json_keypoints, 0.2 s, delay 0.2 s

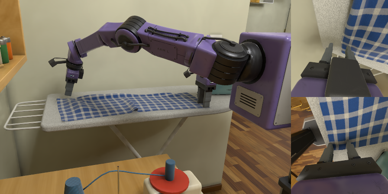R 397 86 894, 0 0 -100, 100 -3 0, 42. L 618 660 926, 32 23 -92, -95 7 -31, 42. Camera -472 647 1256, 90 -30 -32, -30 -95 3
{"right": {"points": [397.5, 86.3, 1013.9, 366.3, 87.3, 893.9, 428.6, 85.4, 893.9]}, "left": {"points": [580.5, 632.3, 1036.3, 589.0, 662.5, 916.3, 648.0, 657.9, 935.6]}}

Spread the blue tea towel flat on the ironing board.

{"right": {"points": [397.7, 86.5, 1010.6, 366.4, 87.4, 890.7, 428.7, 85.6, 890.6]}, "left": {"points": [505.9, 653.1, 1071.6, 499.5, 671.4, 949.1, 560.5, 670.5, 961.7]}}
